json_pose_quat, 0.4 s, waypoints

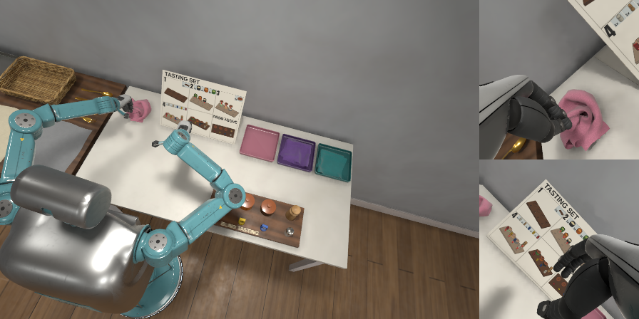R 548 -161 1063, 14 1 -99, 99 8 14, 50, tips 15 14 124, 21 79 125, 4 80 125. L 700 196 919, 9 1 -100, -100 -3 -9, 0, tips 12 -50 121, 21 -46 123, 3 -54 126. Base. Camera -8 -436 2051, 46 2 -89, 23 -97 10
{"right": {"position": [0.548, -0.161, 1.063], "rotation": [0.048, 0.674, 0.735, 0.053], "gripper": 0.050, "thumb": [0.015, 0.014, 0.124], "index": [0.021, 0.079, 0.125], "middle": [0.004, 0.080, 0.125]}, "left": {"position": [0.700, 0.196, 0.919], "rotation": [0.033, -0.718, 0.695, -0.030], "gripper": 0.000, "thumb": [0.012, -0.050, 0.121], "index": [0.021, -0.046, 0.123], "middle": [0.003, -0.054, 0.126]}, "base": [0.000, 0.000, 0.000]}

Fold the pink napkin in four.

{"right": {"position": [0.549, -0.161, 1.063]}, "left": {"position": [0.709, 0.204, 0.875], "rotation": [0.059, -0.716, 0.693, -0.057], "gripper": 0.009, "thumb": [0.015, -0.032, 0.124], "index": [0.022, -0.060, 0.126], "middle": [0.003, -0.062, 0.125]}}
